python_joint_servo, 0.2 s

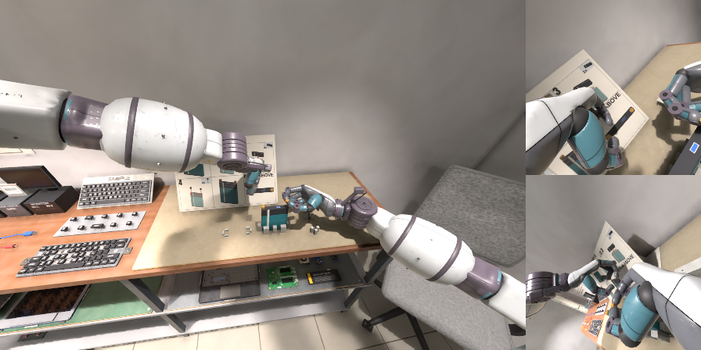R joints 22 58 -14 114 142 -32 10, 586 -204 151, -12 99 5, 99 12 -12, 0, tips 25 44 133, 27 70 135, 9 55 79. L joints 131 19 -118 105 -119 47 -106, 711 -124 132, 0 0 -100, -88 48 0, 13, tips 24 -34 133, 26 -82 135, 9 -54 93. Torso joints 472. Camera 204 -23 587, 77 -21 -61, -26 -97 0
right.servo_j([0.388, 1.019, -0.250, 1.986, 2.471, -0.567, 0.170])
right.gripper.move(0.000)
right.move_thumb(0.025, 0.044, 0.133)
right.move_index(0.027, 0.070, 0.135)
right.move_middle(0.009, 0.055, 0.079)
left.servo_j([2.282, 0.336, -2.062, 1.832, -2.079, 0.815, -1.846])
left.gripper.move(0.013)
left.move_thumb(0.024, -0.034, 0.133)
left.move_index(0.026, -0.082, 0.135)
left.move_middle(0.009, -0.054, 0.093)
torso.move(0.472)

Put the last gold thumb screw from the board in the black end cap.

right.servo_j([0.386, 1.010, -0.251, 1.977, 2.467, -0.573, 0.162])
right.move_thumb(0.026, 0.051, 0.130)
right.move_index(0.029, 0.063, 0.131)
